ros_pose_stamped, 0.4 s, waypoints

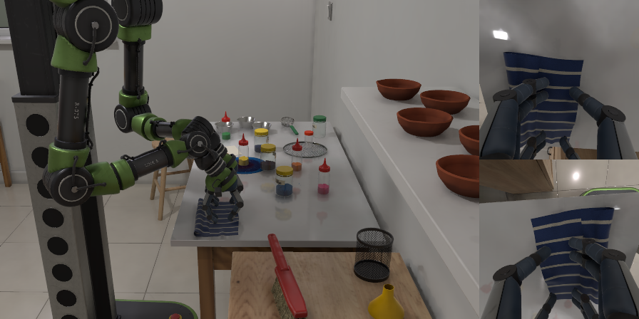R 361 -64 34, 2 0 -100, -100 -8 -2, 27, tips 0 -21 144, 12 23 146, -12 23 145. L 353 52 31, 2 0 -100, 100 8 2, 31, tips 0 24 146, 12 -24 147, -12 -24 147. Base. Camera 507 -1347 728, -7 93 -37, 100 7 -1
right_pose: {position: {x: 0.3611, y: -0.0641, z: 0.0336}, orientation: {x: -0.733, y: 0.680, z: -0.009, w: 0.006}}
right_gripper: {position: 0.0270}
right_thumb: {thumb_x: 0.0000, thumb_y: -0.0213, thumb_z: 0.1439}
right_index: {index_x: 0.0115, index_y: 0.0228, index_z: 0.1455}
right_middle: {middle_x: -0.0115, middle_y: 0.0229, middle_z: 0.1455}
left_pose: {position: {x: 0.3525, y: 0.0521, z: 0.0311}, orientation: {x: 0.678, y: 0.735, z: 0.006, w: 0.005}}
left_gripper: {position: 0.0311}
left_thumb: {thumb_x: 0.0000, thumb_y: 0.0245, thumb_z: 0.1455}
left_index: {index_x: 0.0115, index_y: -0.0237, index_z: 0.1466}
left_middle: {middle_x: -0.0115, middle_y: -0.0238, middle_z: 0.1467}
base: {forward: 0.0000, left: 0.0000, turn_left: 0.000}

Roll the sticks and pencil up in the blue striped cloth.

right_pose: {position: {x: 0.3710, y: -0.0634, z: 0.0196}, orientation: {x: -0.733, y: 0.680, z: -0.008, w: 0.005}}
right_gripper: {position: 0.0230}
right_thumb: {thumb_x: 0.0000, thumb_y: -0.0208, thumb_z: 0.1450}
right_index: {index_x: 0.0115, index_y: 0.0213, index_z: 0.1463}
right_middle: {middle_x: -0.0115, middle_y: 0.0214, middle_z: 0.1462}
left_pose: {position: {x: 0.3625, y: 0.0528, z: 0.0171}, orientation: {x: 0.677, y: 0.736, z: 0.006, w: 0.005}}
left_gripper: {position: 0.0296}
left_thumb: {thumb_x: 0.0000, thumb_y: 0.0241, thumb_z: 0.1456}
left_index: {index_x: 0.0115, index_y: -0.0230, index_z: 0.1466}
left_middle: {middle_x: -0.0115, middle_y: -0.0220, middle_z: 0.1461}
base: {forward: 0.0000, left: -0.0001, turn_left: 0.000}
